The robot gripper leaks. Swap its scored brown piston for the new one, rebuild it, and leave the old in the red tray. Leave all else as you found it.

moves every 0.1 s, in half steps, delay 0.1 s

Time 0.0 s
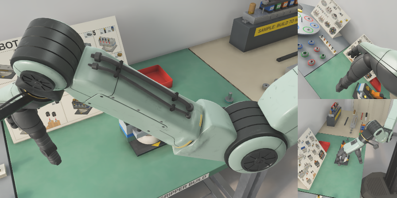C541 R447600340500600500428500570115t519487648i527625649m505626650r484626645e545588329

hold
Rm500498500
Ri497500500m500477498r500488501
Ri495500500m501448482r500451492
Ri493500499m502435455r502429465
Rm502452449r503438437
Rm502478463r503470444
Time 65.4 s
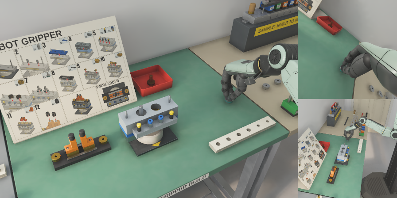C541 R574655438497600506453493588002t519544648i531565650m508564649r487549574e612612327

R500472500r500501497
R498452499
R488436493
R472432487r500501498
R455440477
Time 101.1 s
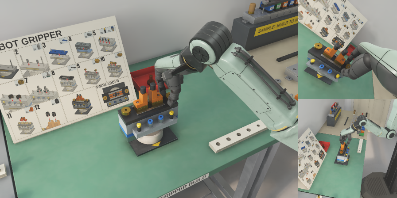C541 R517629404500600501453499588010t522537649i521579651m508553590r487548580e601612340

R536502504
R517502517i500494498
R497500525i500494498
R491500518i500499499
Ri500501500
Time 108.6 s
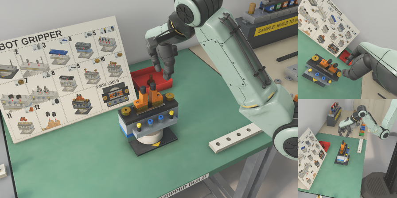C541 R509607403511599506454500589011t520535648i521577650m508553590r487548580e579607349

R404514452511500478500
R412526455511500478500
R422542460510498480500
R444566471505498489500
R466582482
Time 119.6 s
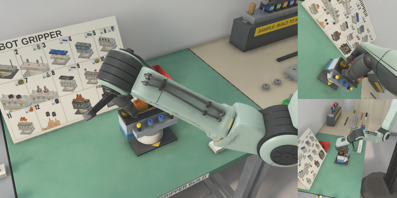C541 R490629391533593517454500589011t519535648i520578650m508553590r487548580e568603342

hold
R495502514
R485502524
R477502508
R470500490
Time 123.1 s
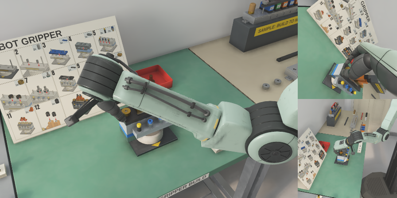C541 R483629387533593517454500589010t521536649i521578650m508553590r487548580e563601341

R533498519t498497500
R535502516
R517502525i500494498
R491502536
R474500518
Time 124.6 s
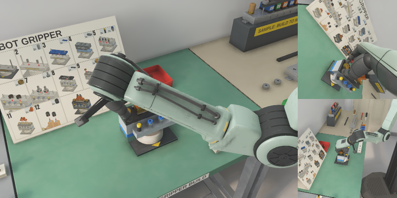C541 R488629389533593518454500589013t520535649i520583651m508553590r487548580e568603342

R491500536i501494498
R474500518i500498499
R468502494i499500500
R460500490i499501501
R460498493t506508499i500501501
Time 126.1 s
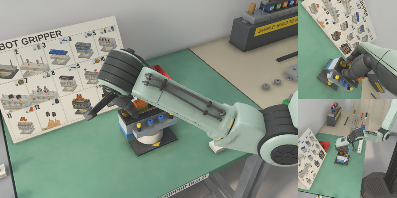C541 R490629392533593517454500589012t520534649i521577650m508553590r487548580e568603342

hold
hold
hold
hold
hold
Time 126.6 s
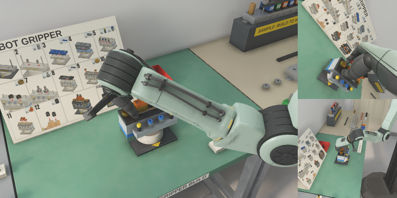C541 R490629392533593517454500589012t520534649i521577650m508553590r487548580e568603342

hold
hold
R502500501
R496490499t500497500i500504500
R484476498t500493500i499507500
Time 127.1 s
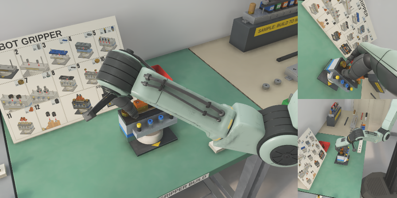C541 R490629392533593517454500589012t520534649i521577650m508553590r487548580e568603342

R481468499t500490500i499510500
R490470500t500489500i499511500
R500466500t500489500i499512500
R506452499t500488500i500512500
R516446499502498504500t500488500i500511500
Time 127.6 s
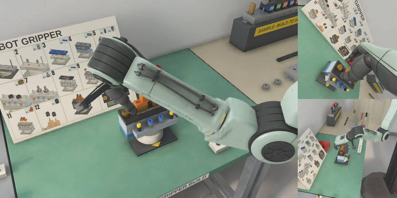C541 R487621391533593517454500589031t520522649i520591650m508553590r487548580e564601343

R532454501508498513500t500488500i500511500
R550466499512498521500t500488500i500511500
R563472499513496527500t500489500i500511500
R570476499514494528500t500489500i500511500
R570478499516496529500t500489500i500511500
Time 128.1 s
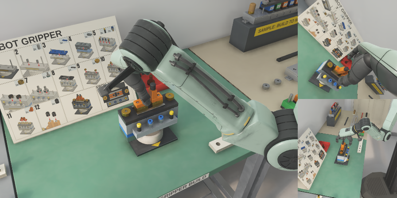C541 R496610392518595525452486587058t520504649i520609650m508553590r487548580e575606341

R568480498517496527500t500489499i500511499
R568480498517496527500t500490498i500509498
R570478499514496528500
R569478501514496528500
R557482500512496524500
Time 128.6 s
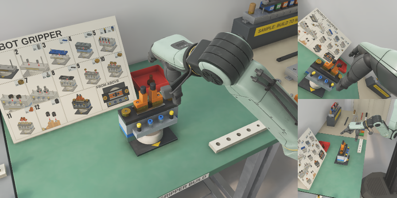C541 R514603392491592538456462581081t519488648i519623649m508553590r487548580e605612336

R540490500510496517500
R522496501507498510500i500502499
R507500500
hold
hold
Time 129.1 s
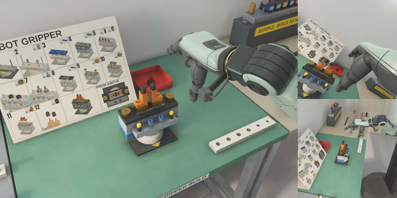C541 R523600392477586544460450577081t519487647i520620650m508553590r487548580e624612332

hold
hold
hold
hold
hold
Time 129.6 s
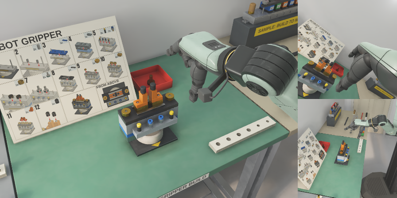C541 R523600392477586545460450577081t519487647i520620650m508553590r487548580e624612332

hold
hold
hold
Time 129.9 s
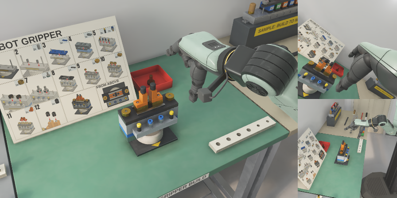C541 R523600393477586545460450577081t519487647i520620650m508553590r487548580e624612332

hold
hold
hold
hold
hold
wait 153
done
